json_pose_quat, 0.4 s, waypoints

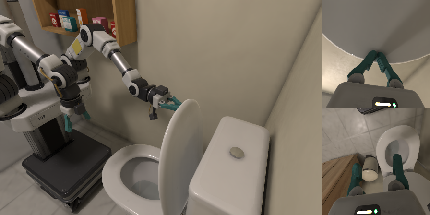R 392 -89 774, 0 0 -100, 0 100 0, 72. L 735 76 876, 99 -15 -3, 15 99 0, 0. Camera 927 -397 1228, -40 72 -57, 86 50 3
{"right": {"position": [0.392, -0.089, 0.774], "rotation": [0.000, 0.000, -1.000, 0.001], "gripper": 0.072}, "left": {"position": [0.735, 0.076, 0.876], "rotation": [0.695, 0.054, 0.715, -0.052], "gripper": 0.000}}

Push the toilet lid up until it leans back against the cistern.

{"left": {"position": [0.780, 0.075, 0.881], "rotation": [0.703, 0.051, 0.707, -0.050]}}
